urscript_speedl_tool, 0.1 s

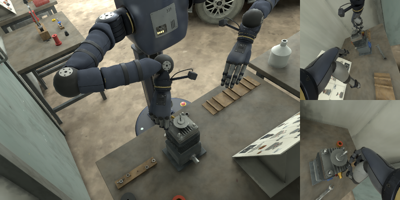R -44 688 493, 0 100 0, -23 0 -97, 1, tips 16 35 106, 20 59 108, 7 45 71, -10 41 63, -22 41 57. L 215 647 667, -14 98 -13, 50 18 85, 96, tips 15 14 122, 21 -109 123, 4 -109 124, -13 -109 121, -28 -107 100. Base. Camera 894, -12 74 66, 99 16 0

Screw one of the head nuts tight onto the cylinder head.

speedl(in_tool([0.000, 0.000, 0.000, 0.00, 0.00, 0.00]), a=5) # right
rq_move(255) # right
set_thumb([0.003, -0.027, 0.016]) # right
set_index([-0.010, 0.029, 0.013]) # right
set_middle([0.000, 0.000, 0.000]) # right
set_ring([0.000, 0.000, 0.000]) # right
set_little([0.000, 0.000, 0.000]) # right
speedl(in_tool([0.000, 0.000, 0.000, 0.00, 0.00, 0.00]), a=5) # left
rq_move(0) # left
set_thumb([0.000, 0.000, 0.000]) # left
set_index([0.000, 0.000, 0.000]) # left
set_middle([0.000, 0.000, 0.000]) # left
set_ring([0.000, 0.000, 0.000]) # left
set_little([0.000, 0.000, 0.000]) # left
set_base([0.000, 0.000, 0.00])
